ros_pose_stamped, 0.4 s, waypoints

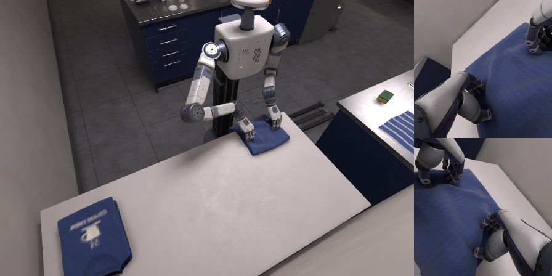R 341 -89 25, 0 0 -100, 92 40 0, 46, tips 16 16 125, 21 76 125, 4 77 125, -12 78 122, -28 79 110. L 337 98 23, 1 0 -100, -100 -3 -1, 47, tips 15 -15 125, 21 -77 125, 4 -77 125, -12 -78 122, -28 -80 110. Base. Camera 1020 -689 1183, -53 25 -81, 43 90 0
right_pose: {position: {x: 0.3405, y: -0.0888, z: 0.0250}, orientation: {x: -0.549, y: -0.836, z: -0.001, w: 0.001}}
right_gripper: {position: 0.0459}
right_thumb: {thumb_x: 0.0156, thumb_y: 0.0156, thumb_z: 0.1245}
right_index: {index_x: 0.0210, index_y: 0.0761, index_z: 0.1249}
right_middle: {middle_x: 0.0038, middle_y: 0.0770, middle_z: 0.1255}
right_ring: {ring_x: -0.0123, ring_y: 0.0775, ring_z: 0.1217}
right_little: {little_x: -0.0280, little_y: 0.0794, little_z: 0.1096}
left_pose: {position: {x: 0.3368, y: 0.0977, z: 0.0233}, orientation: {x: -0.717, y: 0.697, z: -0.002, w: 0.002}}
left_gripper: {position: 0.0466}
left_thumb: {thumb_x: 0.0149, thumb_y: -0.0153, thumb_z: 0.1246}
left_index: {index_x: 0.0212, index_y: -0.0773, index_z: 0.1249}
left_middle: {middle_x: 0.0042, middle_y: -0.0766, middle_z: 0.1250}
left_ring: {ring_x: -0.0125, ring_y: -0.0778, ring_z: 0.1217}
left_little: {little_x: -0.0277, little_y: -0.0797, little_z: 0.1096}
base: {forward: 0.0000, left: 0.0000, turn_left: 0.000}

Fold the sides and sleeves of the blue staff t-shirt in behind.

right_pose: {position: {x: 0.3642, y: -0.0891, z: 0.0231}, orientation: {x: -0.550, y: -0.835, z: -0.001, w: -0.001}}
right_gripper: {position: 0.0457}
right_thumb: {thumb_x: 0.0154, thumb_y: 0.0177, thumb_z: 0.1243}
right_index: {index_x: 0.0210, index_y: 0.0785, index_z: 0.1261}
right_middle: {middle_x: 0.0046, middle_y: 0.0770, middle_z: 0.1251}
right_ring: {ring_x: -0.0122, ring_y: 0.0768, ring_z: 0.1217}
right_little: {little_x: -0.0280, little_y: 0.0787, little_z: 0.1096}
left_pose: {position: {x: 0.3599, y: 0.0983, z: 0.0214}, orientation: {x: -0.716, y: 0.699, z: -0.001, w: 0.001}}
left_gripper: {position: 0.0468}
left_thumb: {thumb_x: 0.0150, thumb_y: -0.0177, thumb_z: 0.1253}
left_index: {index_x: 0.0215, index_y: -0.0774, index_z: 0.1250}
left_middle: {middle_x: 0.0037, middle_y: -0.0790, middle_z: 0.1259}
left_ring: {ring_x: -0.0126, ring_y: -0.0778, ring_z: 0.1219}
left_little: {little_x: -0.0276, little_y: -0.0791, little_z: 0.1095}
